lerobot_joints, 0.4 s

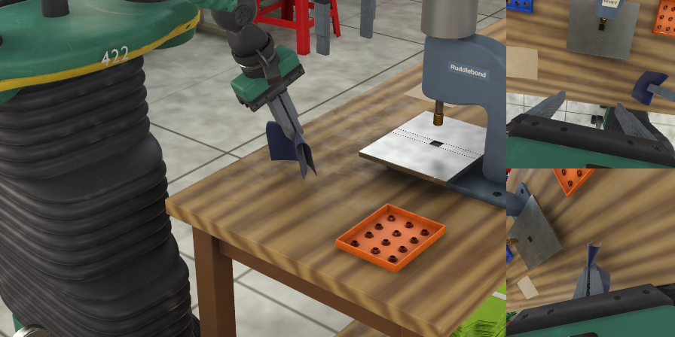R joints -8 55 43 99 -46 23 84, 435 198 868, 8 40 -91, -19 -89 -41, 2. L joints 28 19 -3 117 1 44 -32, 383 391 969, 0 0 -100, 0 -100 0, 110. Torso joints 647. Camera 1358 -740 1501, -65 59 -47, 69 73 -3
{"right_j1.pos": -8.0, "right_j2.pos": 55.2, "right_j3.pos": 43.0, "right_j4.pos": 99.0, "right_j5.pos": -46.4, "right_j6.pos": 22.7, "right_j7.pos": 84.0, "right_grip.pos": 2, "left_j1.pos": 28.4, "left_j2.pos": 18.8, "left_j3.pos": -3.0, "left_j4.pos": 117.1, "left_j5.pos": 1.4, "left_j6.pos": 44.2, "left_j7.pos": -32.2, "left_grip.pos": 100, "t1.pos": 647.0}

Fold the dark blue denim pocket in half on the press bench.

{"right_j1.pos": -3.7, "right_j2.pos": 55.6, "right_j3.pos": 35.5, "right_j4.pos": 110.3, "right_j5.pos": -51.3, "right_j6.pos": -2.8, "right_j7.pos": 83.6, "right_grip.pos": 0, "left_j1.pos": 28.3, "left_j2.pos": 18.8, "left_j3.pos": -3.0, "left_j4.pos": 117.1, "left_j5.pos": 1.4, "left_j6.pos": 44.2, "left_j7.pos": -32.1, "left_grip.pos": 100, "t1.pos": 647.0}
